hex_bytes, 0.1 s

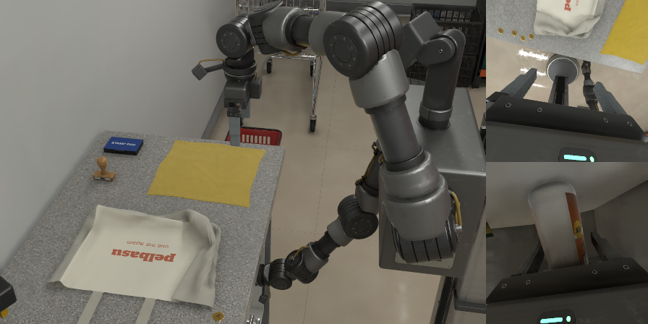R -92 1374 1377, -95 26 20, -21 0 -98, 88. L -12 673 1135, 0 100 0, 18 0 98, 110. Camera 1969, -1 56 83, 100 1 0

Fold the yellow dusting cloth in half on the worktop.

8097FD7F28008008003387FB800800800800800000
